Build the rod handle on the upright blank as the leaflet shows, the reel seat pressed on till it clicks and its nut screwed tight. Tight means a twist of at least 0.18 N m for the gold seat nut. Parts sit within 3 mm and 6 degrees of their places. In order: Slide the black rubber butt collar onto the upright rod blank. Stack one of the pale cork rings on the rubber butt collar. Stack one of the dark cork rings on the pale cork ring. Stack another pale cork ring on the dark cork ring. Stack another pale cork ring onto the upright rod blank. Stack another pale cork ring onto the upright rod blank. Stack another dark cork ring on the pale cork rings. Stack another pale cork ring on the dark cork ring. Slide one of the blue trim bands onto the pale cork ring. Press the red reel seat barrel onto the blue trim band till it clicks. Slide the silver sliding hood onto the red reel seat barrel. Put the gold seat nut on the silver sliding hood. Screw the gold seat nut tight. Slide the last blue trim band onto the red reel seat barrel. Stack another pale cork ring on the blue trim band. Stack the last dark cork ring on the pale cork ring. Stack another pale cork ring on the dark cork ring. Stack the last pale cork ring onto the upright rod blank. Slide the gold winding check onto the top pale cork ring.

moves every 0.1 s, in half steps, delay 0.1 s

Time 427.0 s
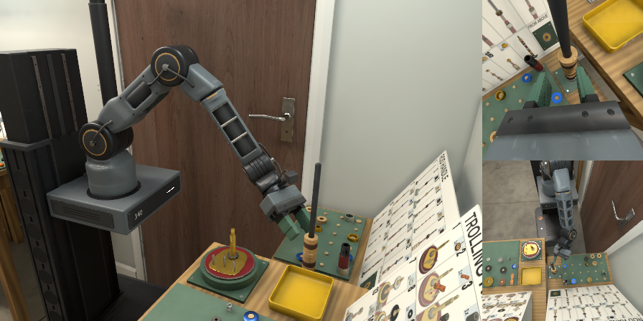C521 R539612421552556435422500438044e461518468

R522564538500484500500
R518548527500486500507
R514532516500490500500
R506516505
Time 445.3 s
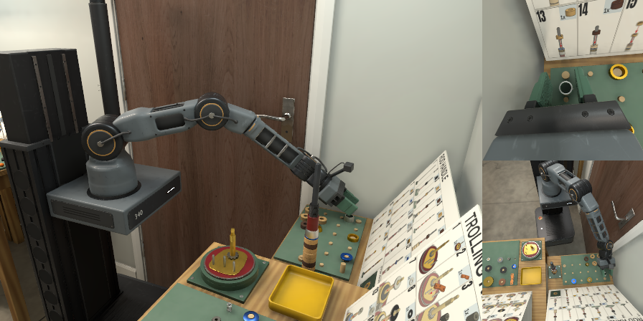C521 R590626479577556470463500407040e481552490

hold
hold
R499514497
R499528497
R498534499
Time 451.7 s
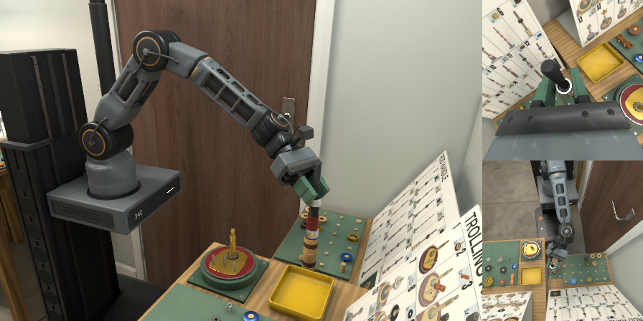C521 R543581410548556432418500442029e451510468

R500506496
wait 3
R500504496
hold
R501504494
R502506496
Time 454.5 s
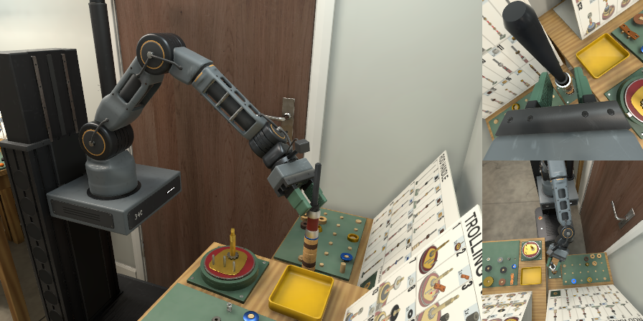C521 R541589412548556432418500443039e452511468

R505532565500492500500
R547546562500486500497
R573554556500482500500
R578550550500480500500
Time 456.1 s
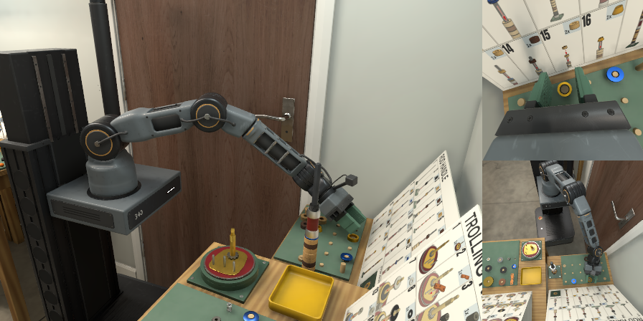C521 R585626451567556451441500419041e481552480

hold
hold
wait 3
R501498498
hold
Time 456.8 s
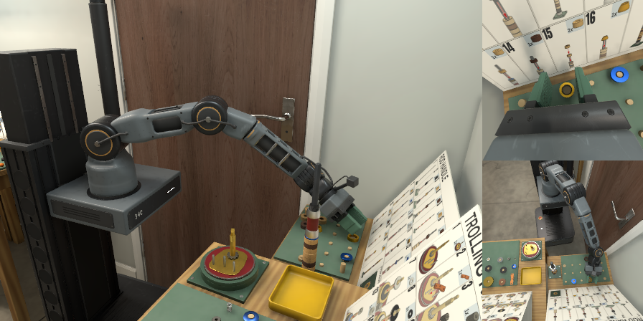C521 R586626452567556451441500419041e481553480

hold
hold
R498514499
R496528500
R496534500
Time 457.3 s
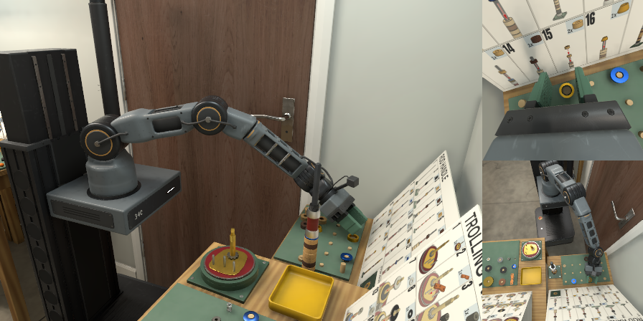C521 R586627452567556451441500419041e481553480

R496530500
R498518499
hold
hold
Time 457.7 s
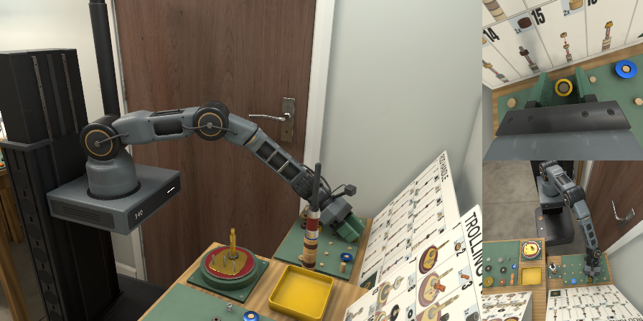C521 R585633451567556451441500419041e482557480

R500500500500500500460
hold
R499500502
hold
hold
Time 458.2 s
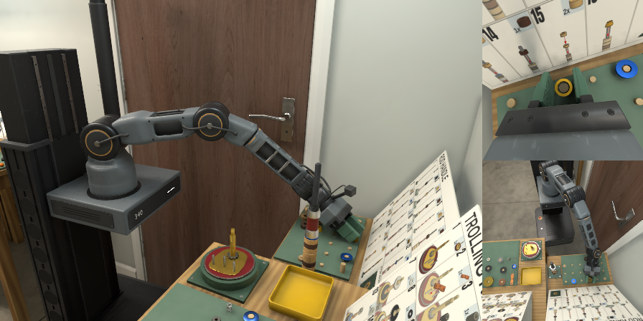C521 R585633452567556451441500419030e482557480

hold
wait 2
R496482498
R494460495
R482432487500504500500
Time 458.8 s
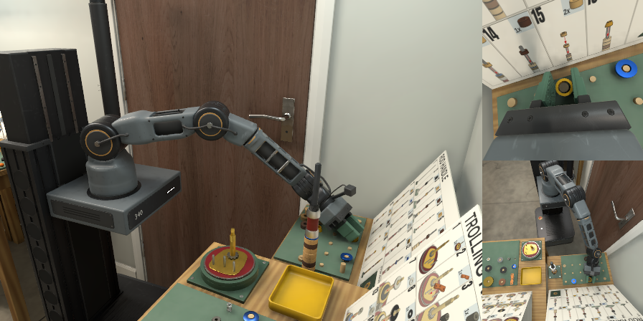C521 R585632452567556451441500419029e481556480

R470416479500508500500
R460406469500510500500
R454406462501512503500
R452404458501512503500
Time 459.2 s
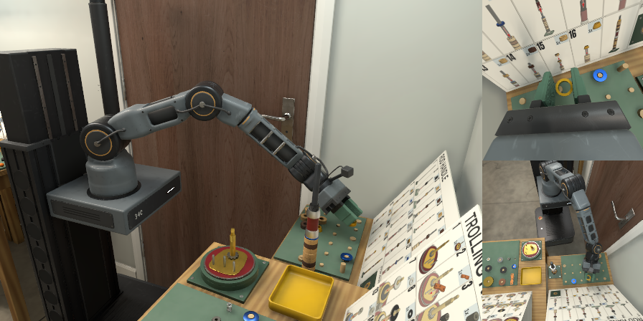C521 R579615447565555448438500422029e477540479

R452404458500512500500
R452404458500512500500
R451408455500514500500
R450408457500514500500
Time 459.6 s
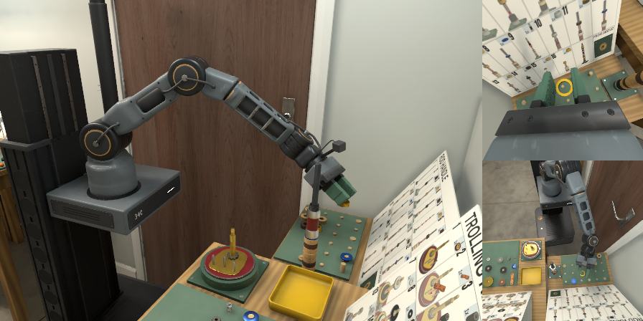C521 R569595439561556443432500427029e467524477

R450408457499512502500
R449406454499512502500
R449406454500514500500
R450408453500514500500
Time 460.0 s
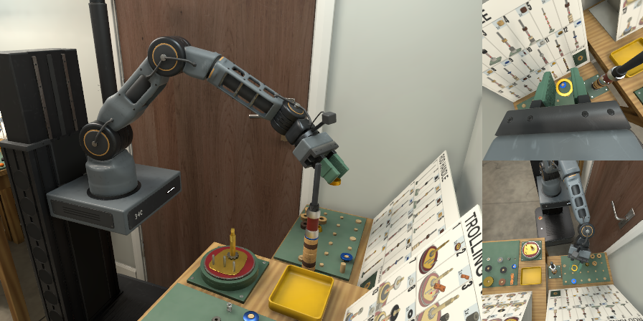C521 R559576430555556438425500433029e455512475

R449414450500512500500
R453430438500510500500
R459448430500510500500
R471476437
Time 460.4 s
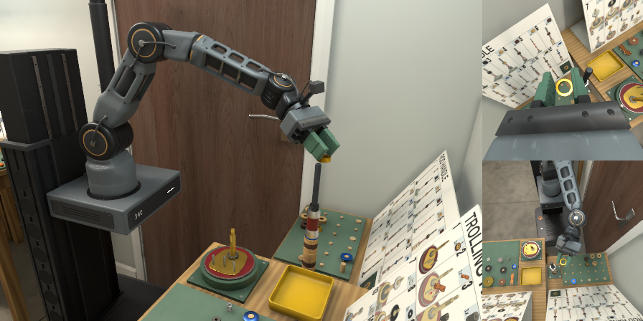C521 R548558419550556434420500440029e445505473

R482496455
R491506478
hold
hold
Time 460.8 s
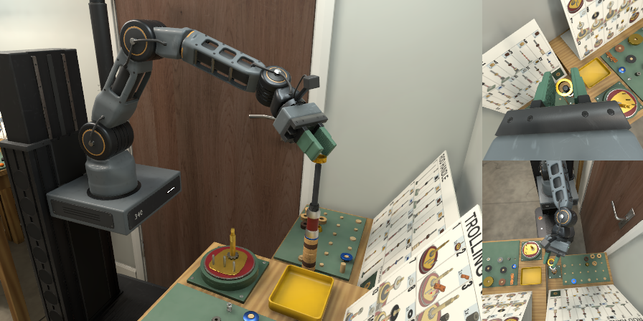C521 R543555409548556432418500442029e443504471

hold
hold
hold
R502500501
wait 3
R500508500
R497518501
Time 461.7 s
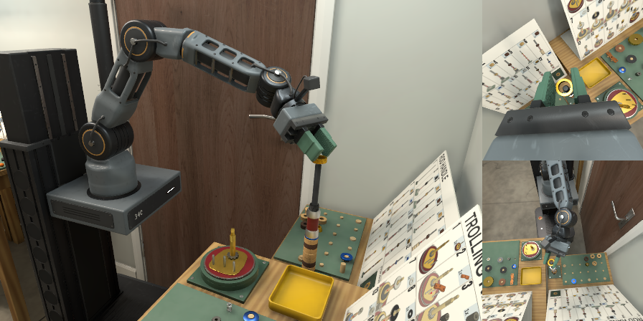C521 R544556409548556432418500442029e443504471

R498528499
R500538500
R499556502
R498572504
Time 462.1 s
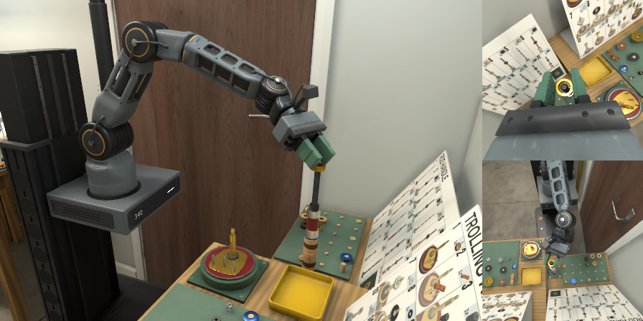C521 R543561409548556432418500442029e444505470

R496574503
R497568501
R500550500
R500534500
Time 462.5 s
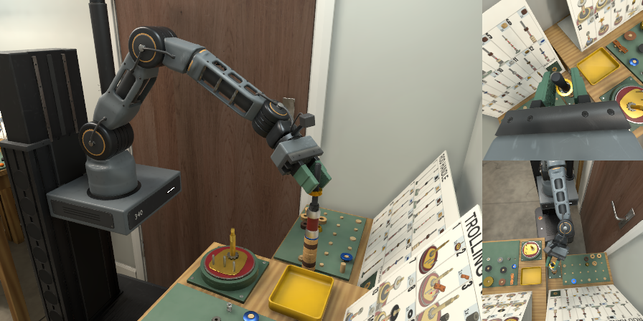C521 R543576409548556432418500442029e449508469

R500520500
R500514500
hold
hold
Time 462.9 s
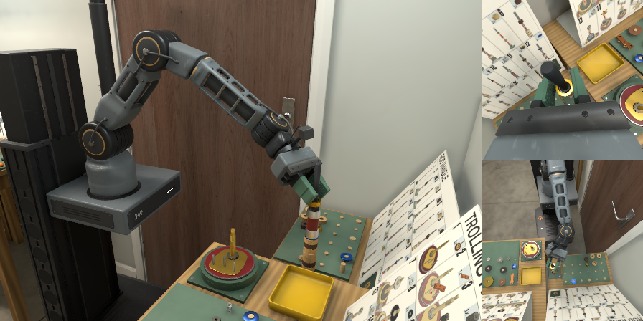C521 R543581409548555432418500442029e451510468

R502506496
R502504496
R504506496
hold
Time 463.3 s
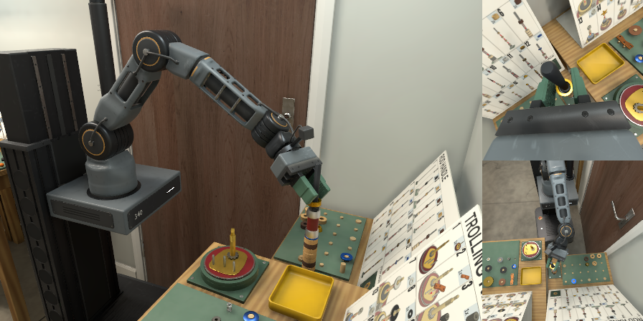C521 R543581409548555432418500442029e451510468

R504508496
R502508496
hold
hold
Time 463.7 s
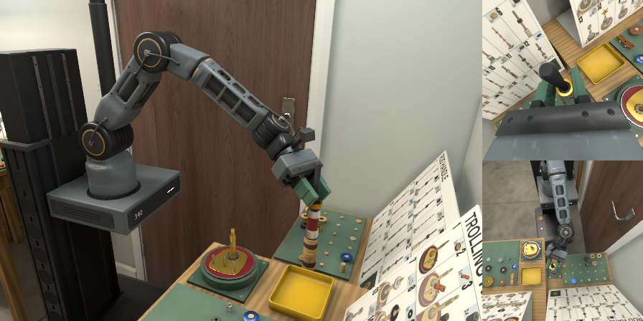C521 R544582409548556432418500442029e451510468

R500504500500506500500
R497504501500514500500
R497506501499522502500
R496506500502530501500
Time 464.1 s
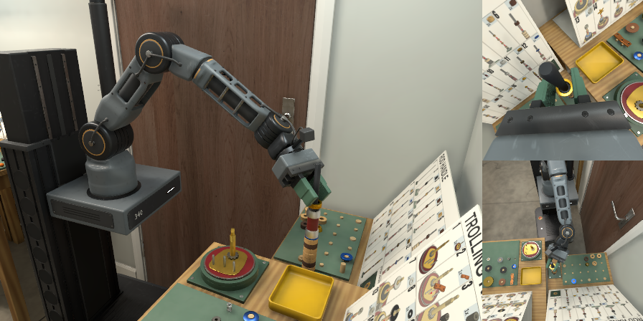C521 R543582409544555429415500448029e452511468

R496506498502534501500
R496506498502536501500
R496506498502538501500
R496506500500538500500
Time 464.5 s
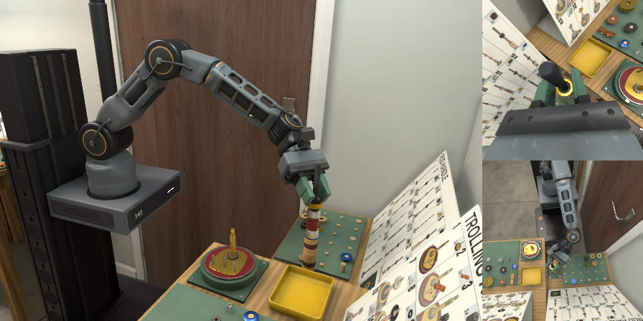C521 R543582408525556421405500470029e457515469

R496506500500534500500
R497504501502526501500
R497504501502516501500
R498504499500510500515
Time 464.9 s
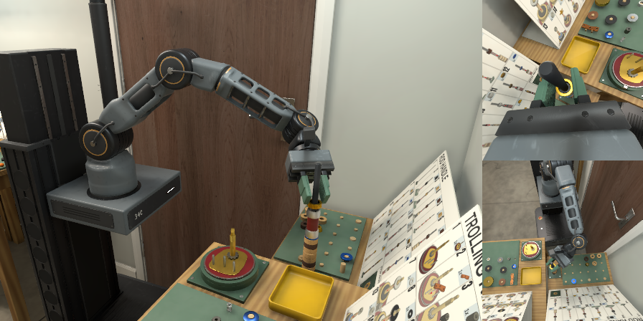C521 R542582408507556417400500492029e463520469

R500504500500504500511
hold
hold
hold
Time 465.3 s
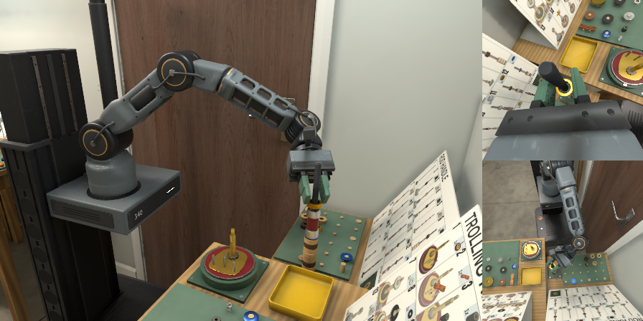C521 R542582408505556417400500494033e464522469

hold
hold
hold
R500500500497496501500
R499500502492490498500
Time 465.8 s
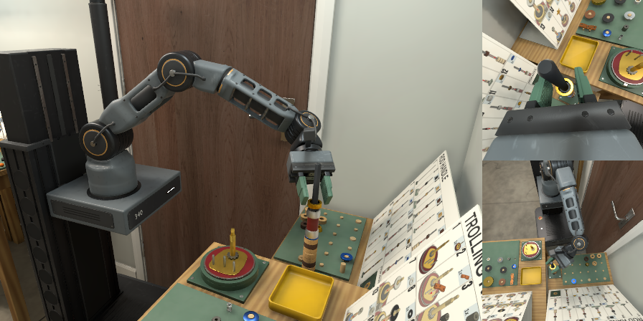C521 R542582408505556417400500494040e464522469

R501500503486484497500
R502500501481478497500
R502502501479474496500
R501502503479472496500
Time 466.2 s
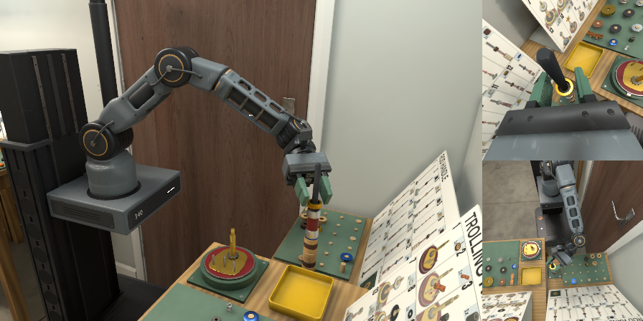C521 R542582409517546413402500481040e462519470

R501500503479472494500
R502502501479472492500
R502502501479472492500
R503502504479472489500
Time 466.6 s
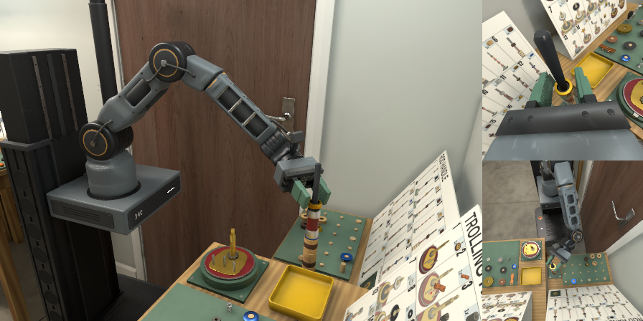C521 R542583409537531412408500461040e459516470

R500502504479472489500
R500502504481472488500
R500502504481472488500
R500502504482472487500
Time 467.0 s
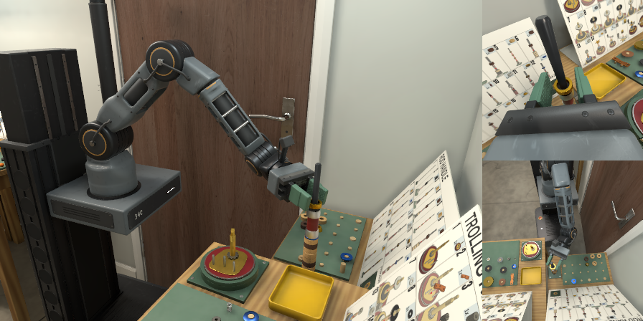C521 R543583410556515419418500443040e458515469

R498502504484474487500
R498500504486478488493
R493500496491488491500
R492500489497496496500
